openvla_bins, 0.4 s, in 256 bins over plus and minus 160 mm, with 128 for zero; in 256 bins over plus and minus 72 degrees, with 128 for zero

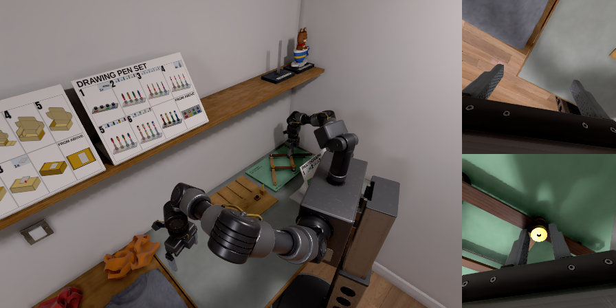R 431 -7 1895, 4 80 60, 73 -43 53, 33. L -164 357 943, 4 80 59, 49 -53 69, 110. Base. Camera 1201, -4 -80 -59

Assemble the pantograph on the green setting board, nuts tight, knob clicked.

128 128 128 128 127 127 69 128 128 128 128 128 128 255 128 128 128
